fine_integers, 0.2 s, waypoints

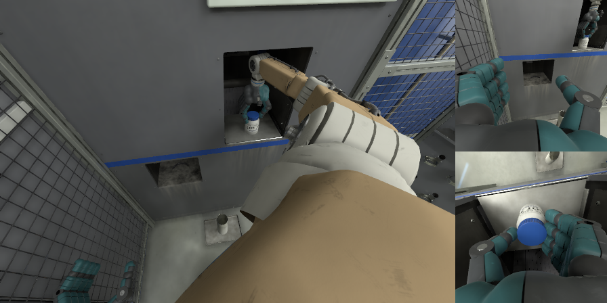R 386 -775 978, 3 -7 -100, 81 58 -1, 54, tips 0 -41 180, 43 39 184, 14 39 184, -14 39 184, -43 39 184. L 418 78 880, 57 -82 2, -82 -57 0, 108, tips 0 69 180, 43 -65 183, 14 -65 183, -14 -65 183, -43 -65 183. Camera 61 -70 1532, 38 -55 -75, -82 -57 0
38570,-77531,97823,14054,27427,-684,5416,0,-4105,17951,4273,3890,18377,1424,3899,18379,-1424,3889,18377,-4273,3884,18376,41768,7810,87994,16231,-8448,16551,10844,0,6883,18041,4273,-6541,18316,1424,-6541,18316,-1424,-6541,18316,-4273,-6541,18316

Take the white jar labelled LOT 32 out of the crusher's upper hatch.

38626,-77505,97987,14051,27431,-689,3964,0,-1714,17300,4273,2740,18122,1424,2615,18152,-1424,2606,18150,-4273,2736,18122,41776,7897,87939,16243,-8509,16478,11237,0,7083,18041,4273,-6741,18316,1424,-6741,18316,-1424,-6741,18316,-4273,-6741,18316
